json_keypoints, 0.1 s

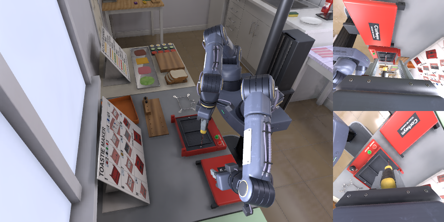R 378 265 1020, -1 0 -100, 61 79 -1, 29. L 388 485 1006, 0 -71 -71, 100 1 0, 56. Base. Camera 662 840 1691, -14 -71 -69, -98 20 -1
{"right": {"points": [379.0, 265.1, 1139.6, 362.8, 245.7, 1019.8, 392.9, 284.4, 1019.4]}, "left": {"points": [387.2, 569.5, 1091.1, 425.7, 484.8, 1006.3, 349.7, 484.2, 1006.3]}, "base": [0.0, 0.0, 0.000]}

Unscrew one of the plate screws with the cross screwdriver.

{"right": {"points": [379.1, 264.9, 1139.8, 368.9, 260.5, 1019.9, 386.8, 270.1, 1019.7]}, "left": {"points": [387.3, 569.5, 1090.9, 425.8, 484.8, 1006.1, 349.8, 484.3, 1006.2]}, "base": [-0.1, -0.1, 0.000]}
